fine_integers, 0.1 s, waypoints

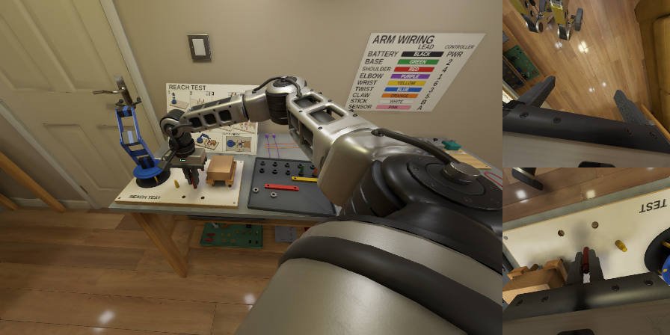R 520 -240 53, 0 0 -100, 78 62 0, 11. L 236 327 343, 0 0 -100, 0 100 0, 110. Base. Head -48 40. Camera 97 -64 456, 51 -57 -64, -75 -67 0
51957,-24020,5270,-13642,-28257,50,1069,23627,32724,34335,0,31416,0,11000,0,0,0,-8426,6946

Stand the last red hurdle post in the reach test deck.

51909,-24043,3538,-13502,-28383,34,0,23547,32742,34331,0,31415,0,11000,-32,-12,2,-8343,6927
